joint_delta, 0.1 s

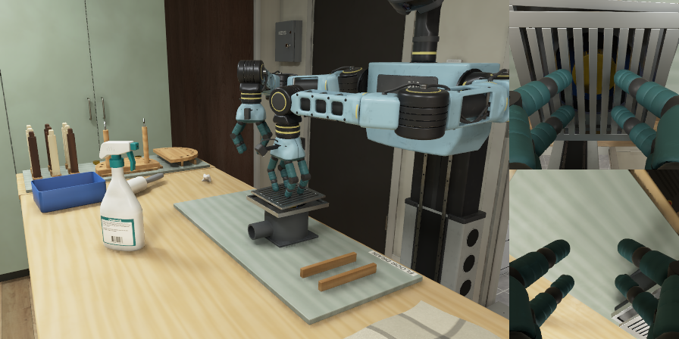R joints 76 69 -66 116 -89 101 91, 423 -285 196, 1 2 -100, -71 71 1, 39, tips 18 -28 131, 19 28 131, -19 28 131, -19 -27 131. L joints 86 6 -87 80 -91 90 -14, 451 -55 141, -4 -4 -100, 4 -100 3, 34, tips 19 24 131, 19 -26 131, -19 -26 131, -19 24 131. Torso joints 783. Base. Camera 1025 765 458, -49 -83 -26, -86 50 0

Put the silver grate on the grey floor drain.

R500500500501500500501499t500500500i500500500m500500500r500500500 L500494501498498496486485t500479492i500533486m500534486r500469486 B500500500
